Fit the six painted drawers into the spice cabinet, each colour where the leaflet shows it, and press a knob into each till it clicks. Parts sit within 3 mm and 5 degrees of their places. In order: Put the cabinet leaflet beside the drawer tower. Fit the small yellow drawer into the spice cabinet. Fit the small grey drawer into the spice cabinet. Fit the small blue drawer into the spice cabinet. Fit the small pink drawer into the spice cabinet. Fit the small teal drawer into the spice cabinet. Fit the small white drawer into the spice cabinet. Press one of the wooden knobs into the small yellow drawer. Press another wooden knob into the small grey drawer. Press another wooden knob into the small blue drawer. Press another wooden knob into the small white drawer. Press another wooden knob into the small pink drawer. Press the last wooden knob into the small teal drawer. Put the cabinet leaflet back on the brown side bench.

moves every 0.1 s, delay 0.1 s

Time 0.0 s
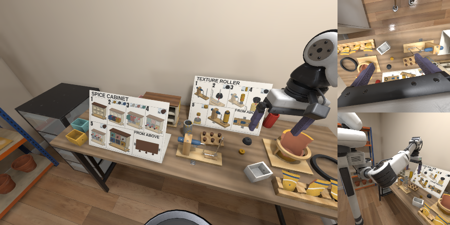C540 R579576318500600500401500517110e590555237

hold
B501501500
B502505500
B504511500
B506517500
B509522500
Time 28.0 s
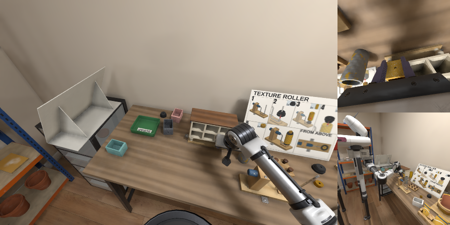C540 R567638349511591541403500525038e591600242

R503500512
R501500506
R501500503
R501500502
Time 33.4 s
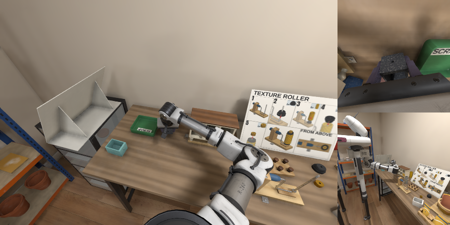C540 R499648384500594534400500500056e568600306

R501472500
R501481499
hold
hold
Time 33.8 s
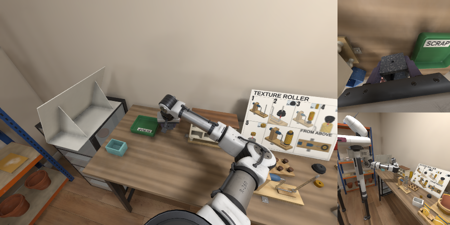C540 R499640384500594534400500500056e568597307

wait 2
R504496495e505496495
R508491488e510494490
R512478478e516490484
R514465470500501501500e519486481
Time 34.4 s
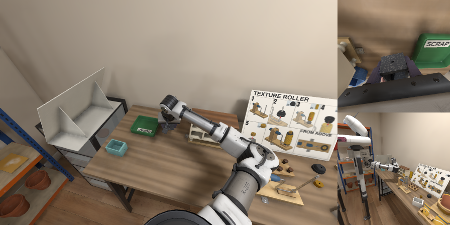C540 R501639382500594534400500499056e570597305

R516454466500502500500e519480480
R516449464499503500500e517478481
R515447464499503500500e516475481
R517448463499503500500e516472478
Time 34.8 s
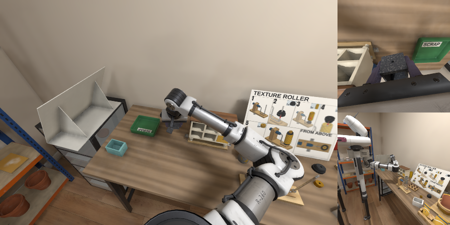C540 R508619367500594534400500502056e580586295

R521449463500504500500
R526454462500505500500e519459461
R534470461499506500500e522458445
R540488461499506500500e520477439
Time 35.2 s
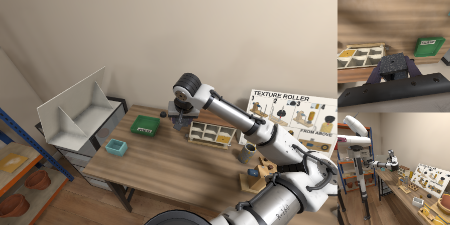C540 R515601353502594534400500507056e585577285

R541515467499506500500e518511442
R539537474499506500500
R535551482499506500500
R531556486500505500500e504537456
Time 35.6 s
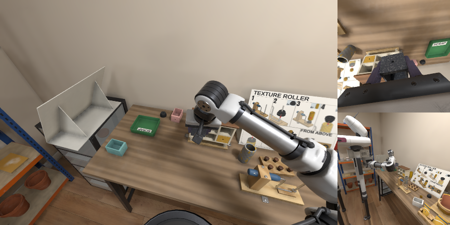C540 R533607339505594533401500517056e593581257

R526558490500504500500e500535462
R522556494500504500500e497532469
R518546501500504500500e496525482
R515534507
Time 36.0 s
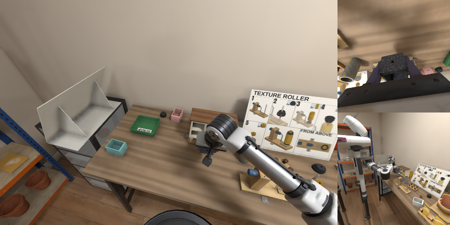C540 R543629336507594532402499522056e593592246

R510518511500502499500
R505506512
R502500509
R501500506
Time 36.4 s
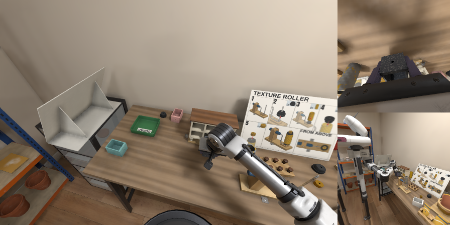C540 R547638340508594532403500525056e592597247

R500499503
hold
hold
hold
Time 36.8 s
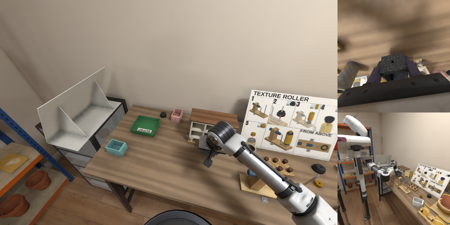C540 R548638341509594532403500525056e592597247

hold
R502500503
R503501505
R502501506
R502500506
R502499506501500500500
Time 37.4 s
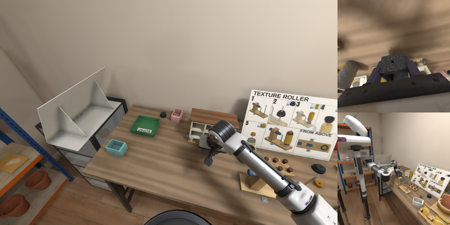C540 R548639342508594532403500525056e592597248

R501499505
hold
hold
R501500500
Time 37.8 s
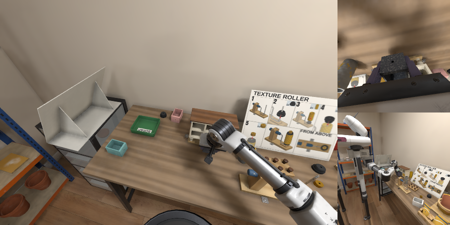C540 R549638344508594533403500525056e592597250

hold
R501500501
R502500505
R503500511
R504500517
R505499520e500495517
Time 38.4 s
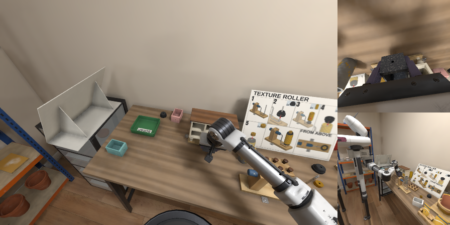C540 R550638347508594533403500525056e592597253

R505499518
R504499514500500500514
R503500507500500500509
hold
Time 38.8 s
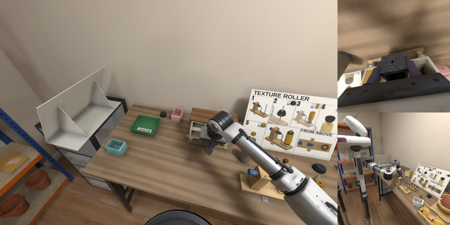C540 R551637354508594533403500524056e592595258

R500500500
R499500499
R498500493502500500500
R497500486505501499500
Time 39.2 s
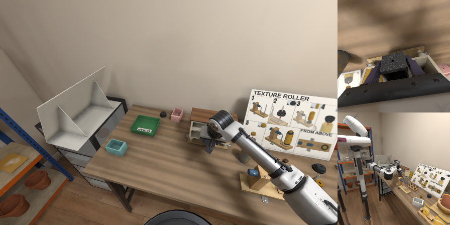C540 R551637354508594533403500525065e592595258

R495500482506501499500
R495500483506500499500
R497500490
hold
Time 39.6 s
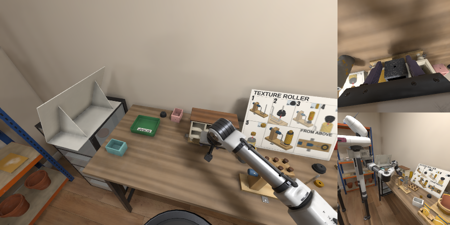C540 R550637347510591540403499525065e592598248

hold
R500500500500500500473
hold
hold
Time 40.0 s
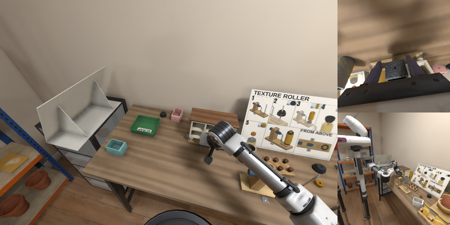C540 R549637347510591541403499525065e592598248

hold
hold
hold
R501500501
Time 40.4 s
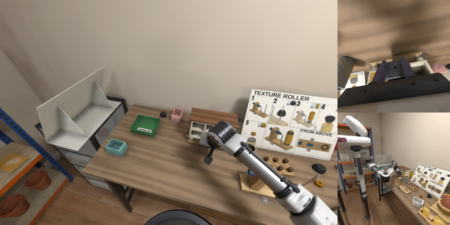C540 R549637347510591541403499525038e592598248

R503500509
R505500517e500495514
R505500521
R505500520
